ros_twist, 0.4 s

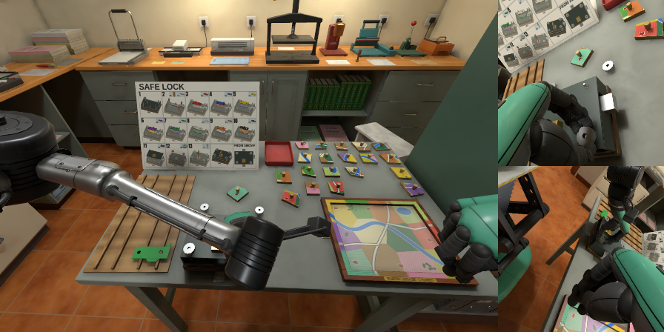R 295 -262 1003, 0 0 -100, -3 100 0, 0, tips 15 59 118, 22 44 122, 5 40 120, -10 42 57, -21 42 51. L 364 43 878, 0 -1 -100, -92 -39 0, 17, tips 15 -29 124, 24 -61 125, 6 -60 126, -10 -43 56, -22 -42 51. Base. Head 6 34. Camera 142 10 1307, 75 9 -65, 11 -99 -1

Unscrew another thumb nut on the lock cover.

right_twist: {linear: {x: 0.000, y: 0.000, z: 0.000}, angular: {x: 0.00, y: 0.00, z: 0.00}}
right_gripper: {position: 0.000}
right_thumb: {thumb_x: 0.000, thumb_y: 0.000, thumb_z: 0.000}
right_index: {index_x: 0.000, index_y: 0.000, index_z: 0.000}
right_middle: {middle_x: 0.000, middle_y: 0.000, middle_z: 0.000}
right_ring: {ring_x: 0.000, ring_y: 0.000, ring_z: 0.000}
right_little: {little_x: 0.000, little_y: 0.000, little_z: 0.000}
left_twist: {linear: {x: -0.002, y: 0.002, z: 0.000}, angular: {x: -0.02, y: 0.00, z: 1.15}}
left_gripper: {position: 0.002}
left_thumb: {thumb_x: 0.000, thumb_y: 0.000, thumb_z: 0.000}
left_index: {index_x: 0.000, index_y: 0.000, index_z: 0.000}
left_middle: {middle_x: 0.000, middle_y: 0.000, middle_z: 0.000}
left_ring: {ring_x: 0.000, ring_y: 0.000, ring_z: 0.000}
left_little: {little_x: 0.000, little_y: 0.000, little_z: 0.000}
cmd_vel: {linear: {x: 0.000, y: 0.000}, angular: {z: 0.000}}
head: {pan: 0.00, tilt: 0.00}
